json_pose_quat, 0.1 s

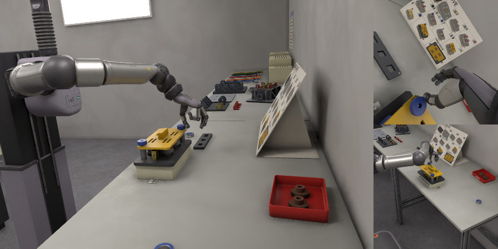R 591 -35 114, 0 0 -100, 98 21 0, 32, tips 16 22 104, 20 67 106, 6 66 105, -8 33 55. Base. Camera 855 -995 380, -28 93 -25, 96 27 -8
{"arm": {"position": [0.591, -0.035, 0.114], "rotation": [0.001, 0.630, 0.776, 0.001], "gripper": 0.032, "thumb": [0.016, 0.022, 0.104], "index": [0.020, 0.067, 0.106], "middle": [0.006, 0.066, 0.105], "ring": [-0.008, 0.033, 0.055]}, "base": [0.000, 0.000, 0.000]}

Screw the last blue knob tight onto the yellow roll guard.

{"arm": {"position": [0.575, -0.039, 0.112], "rotation": [0.001, 0.629, 0.778, 0.000], "gripper": 0.041, "thumb": [0.010, 0.012, 0.105], "middle": [0.006, 0.067, 0.105]}}
